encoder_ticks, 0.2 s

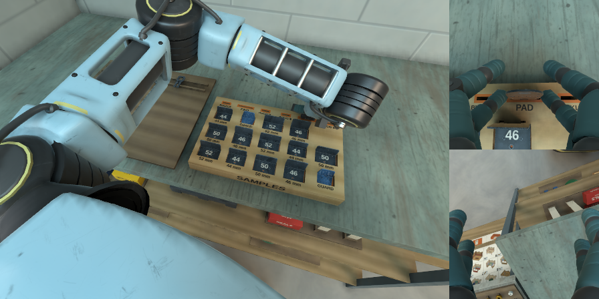R joints 103 91 -74 123 107 -114 -54, 332 -372 186, 0 0 -100, 0 100 0, 112, tips 19 -66 131, 19 66 131, -19 66 131, -19 -66 131. L joints 98 21 -104 100 -127 90 9, 565 91 70, 62 31 -72, 33 -94 -12, 37, tips 18 27 131, 19 -27 131, -19 -26 131, -19 27 131. Torso joints 576. Base. Head 36 56. Camera 111 40 464, 45 33 -83, 59 -81 0
3214,3079,1210,3451,3261,752,1436,112,19,-66,131,19,66,131,-19,66,131,-19,-66,131,3161,2286,863,3184,607,3077,2151,37,18,27,131,19,-27,131,-19,-26,131,-19,27,131,576,0,0,2048,2457,2684

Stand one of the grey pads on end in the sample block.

3214,3079,1210,3451,3261,752,1436,112,19,-66,131,19,66,131,-19,66,131,-19,-66,131,3160,2268,840,3198,566,3096,2187,38,18,27,131,19,-27,131,-19,-24,130,-19,24,130,576,0,0,2048,2457,2684
